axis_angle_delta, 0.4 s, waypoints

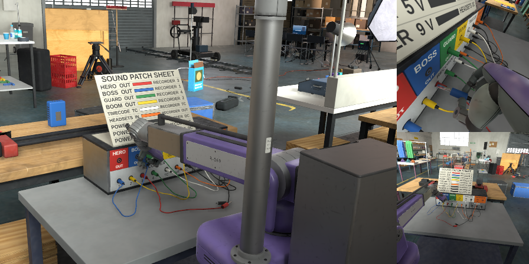R 792 37 125, 36 18 -91, 17 -98 -12, 0, tips 17 35 104, 19 59 104, 7 32 70, -8 29 64, -17 31 56. Base. Camera -695 729 751, 81 -51 -28, -52 -85 4

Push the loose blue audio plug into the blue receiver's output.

position: 2.2 -1.1 0.2; rotation: 0.01 0.03 -1.00 1.8; thumb: 0.1 0.7 -0.5; index: 0.2 -1.0 -0.6; middle: 0.0 0.0 0.0; ring: 0.0 0.0 -0.1; little: 0.0 0.1 0.1
base: 0.0 0.0 0.0
